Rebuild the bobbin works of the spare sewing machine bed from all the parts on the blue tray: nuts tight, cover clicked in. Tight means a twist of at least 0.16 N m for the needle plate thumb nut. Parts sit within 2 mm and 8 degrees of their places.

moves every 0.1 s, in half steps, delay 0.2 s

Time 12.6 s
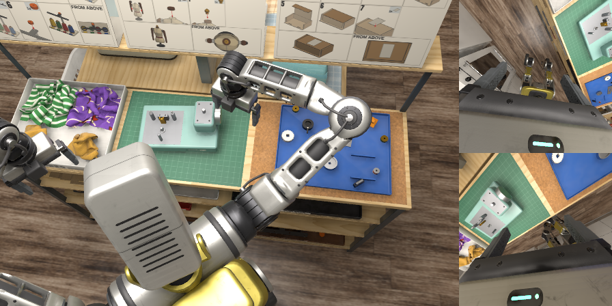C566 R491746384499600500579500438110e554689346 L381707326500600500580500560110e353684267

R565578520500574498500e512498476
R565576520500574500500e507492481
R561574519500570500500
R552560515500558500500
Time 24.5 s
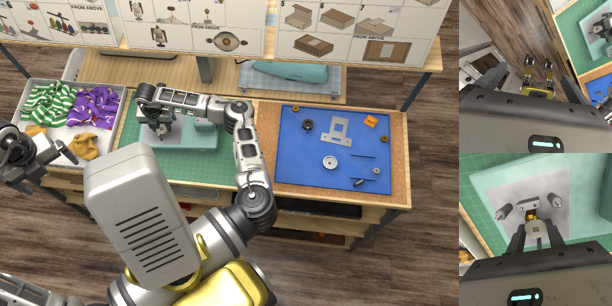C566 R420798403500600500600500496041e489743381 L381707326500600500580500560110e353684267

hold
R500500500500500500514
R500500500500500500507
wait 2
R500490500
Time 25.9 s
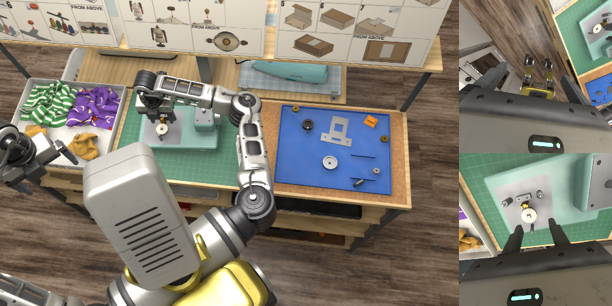C566 R430778401500600501600500495052e502735384 L381707326500600500580500560110e353684267

R621490474
R623500474498502500505
R623502474498502500500
R623506474498502500500
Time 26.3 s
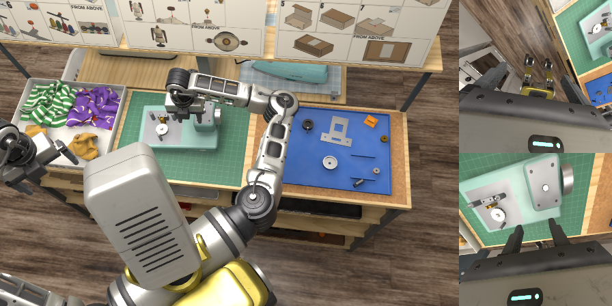C566 R456773395500600501600501493053e528733378 L381707326500600500580500560110e353684267

R623510474498504500500
R621516474
R619520475500502498500
R619526475500502498504
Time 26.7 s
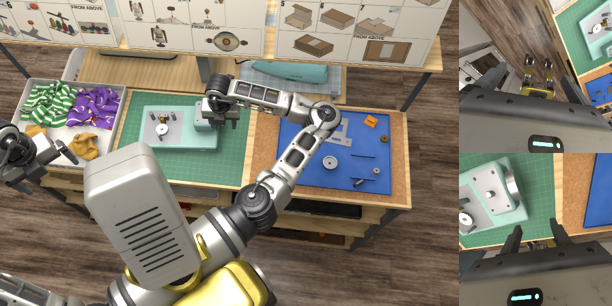C566 R486775389499600500600501491057e553726362 L381707326500600500580500560110e353684267

R619530475e567454393
R619530475498502500500
R617530477500504500500
R617530477500504500500
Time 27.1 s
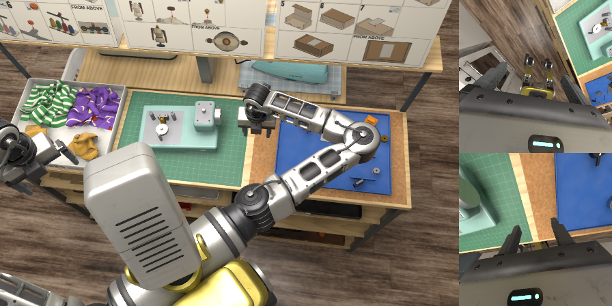C566 R508781384500600500600500490061e568716339 L381707326500600500580500560110e353684267

R617530475
R619530475500502500505
R619532477500504500500e506488432
R612534478e505500444
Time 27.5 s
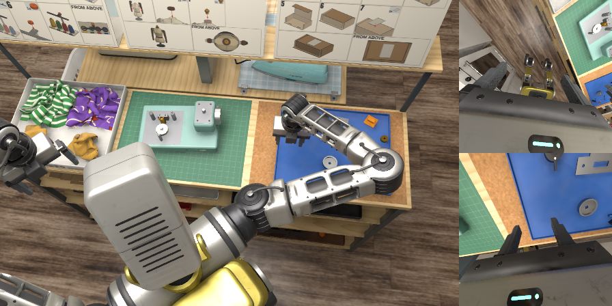C566 R534787378499600500599501488061e572708319 L381707326500600500580500560110e353684267

R604540480500502498500
R578544484
R541548491
R515538497500500498503
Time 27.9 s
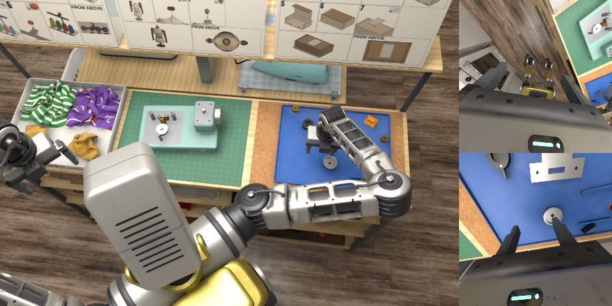C566 R558796374499600500599501486066e572709311 L381707326500600500580500560110e353684267

R504518499
R500504500500500500495
hold
hold
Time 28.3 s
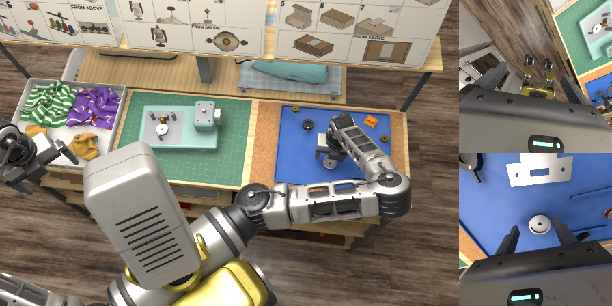C566 R561802373500600500599500486069e573710312 L381707326500600500580500560110e353684267

hold
hold
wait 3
R505498495500512500500
R509498490500524500500
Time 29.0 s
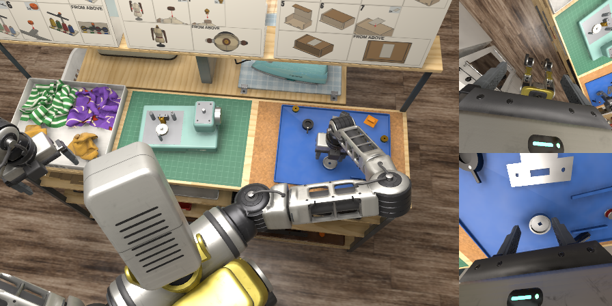C566 R561802373499600500599501486064e573710312 L381707326500600500580500560110e353684267

R509498488500526500500
R509498490499522498500e500502492
R506498493499514498500e500502492
hold
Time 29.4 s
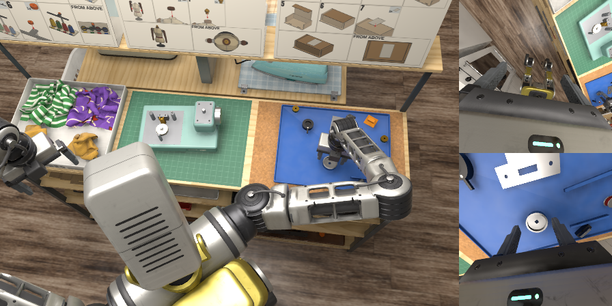C566 R563801371500600500595499468064e573709310 L381707326500600500580500560110e353684267

hold
hold
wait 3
R500500502500522502500
R500500502500546502500
